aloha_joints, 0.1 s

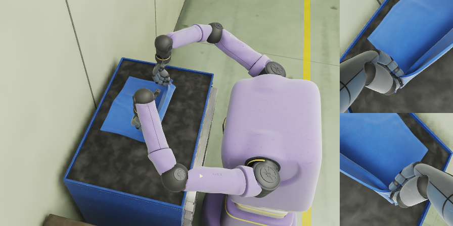R joints 121 26 -85 80 102 -104 62, 545 -130 68, -57 6 -82, 82 -8 -57, 0, tips 18 34 105, 26 49 106, 7 49 106. L joints 119 25 -80 80 96 -104 52, 553 126 72, -50 5 -86, -86 8 50, 0, tips 18 -34 104, 26 -49 105, 7 -49 105. Torso joints 204. Camera 299 835 1160, 14 -59 -80, -97 -24 0
[2.076, 0.433, -1.401, 1.404, 1.681, -1.820, 0.903, 0.00, 0.018, -0.034, 0.104, 0.026, -0.049, 0.105, 0.007, -0.049, 0.105, 2.116, 0.450, -1.483, 1.396, 1.785, -1.817, 1.079, 0.00, 0.018, 0.034, 0.105, 0.026, 0.049, 0.106, 0.007, 0.049, 0.106, 0.204]

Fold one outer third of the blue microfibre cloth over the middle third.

[2.082, 0.317, -1.479, 1.126, 1.736, -1.847, 0.747, 0.00, 0.019, -0.046, 0.100, 0.026, -0.039, 0.101, 0.007, -0.045, 0.104, 2.091, 0.394, -1.505, 1.240, 1.786, -1.831, 0.980, 0.00, 0.019, 0.047, 0.099, 0.026, 0.039, 0.102, 0.007, 0.045, 0.104, 0.204]
